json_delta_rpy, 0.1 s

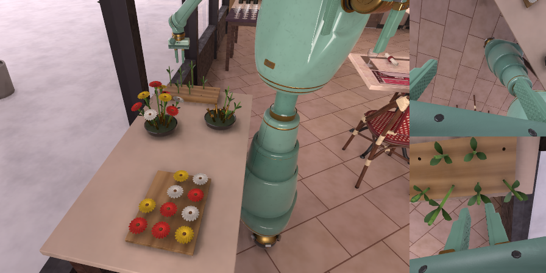R 282 -559 1004, 0 0 -100, 84 -54 0, 22. L 312 386 1394, 0 0 -100, 0 -100 0, 110. Base. Camera 817 685 1551, -38 -68 -63, -87 49 0

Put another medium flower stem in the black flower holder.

{"right": {"position": {"x": 0.2, "y": 0.2, "z": -7.5}}}
